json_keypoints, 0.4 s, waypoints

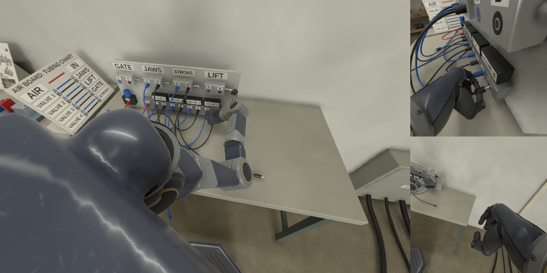R 381 -475 1271, 1 45 -90, 82 51 26, 10, tips 17 29 106, 18 64 108, 6 44 74, -10 40 66, -21 39 59. L 543 526 891, 37 31 -87, 63 -77 0, 2, tips 18 -34 106, 19 -58 108, 7 -45 63, -10 -43 56, -22 -42 51. Base. Head 50 50. Camera 83 57 1516, 41 49 -77, 77 -64 0
{"right": {"points": [380.0, -528.1, 1378.1, 368.7, -482.1, 1266.9, 393.0, -467.0, 1274.6], "thumb": [17.2, 29.3, 106.5], "index": [17.7, 64.1, 108.1], "middle": [6.4, 43.8, 73.8], "ring": [-9.8, 40.1, 66.3], "little": [-21.1, 39.0, 59.3]}, "left": {"points": [497.7, 489.0, 995.7, 549.6, 517.4, 890.8, 535.5, 534.7, 890.8], "thumb": [18.3, -34.0, 106.0], "index": [19.4, -57.8, 107.7], "middle": [6.8, -44.9, 62.8], "ring": [-10.2, -42.9, 55.5], "little": [-21.9, -42.1, 50.8]}, "base": [0.0, 0.0, 0.000], "head": [0.872, 0.872]}

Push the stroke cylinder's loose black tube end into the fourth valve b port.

{"right": {"points": [380.0, -528.0, 1378.2, 368.8, -481.9, 1267.0, 392.9, -467.0, 1274.6], "thumb": [17.2, 30.1, 105.9], "index": [17.6, 64.0, 108.1], "middle": [6.4, 44.1, 73.8], "ring": [-9.8, 40.2, 66.4], "little": [-21.5, 39.7, 58.6]}, "left": {"points": [502.7, 490.8, 999.5, 553.9, 520.1, 894.5, 541.3, 535.6, 894.6], "thumb": [20.2, -46.1, 99.9], "index": [20.4, -46.9, 100.7], "middle": [6.8, -44.8, 62.9], "ring": [-10.4, -43.2, 55.1], "little": [-21.5, -42.0, 50.8]}, "base": [0.1, 0.1, 0.000], "head": [0.870, 0.872]}
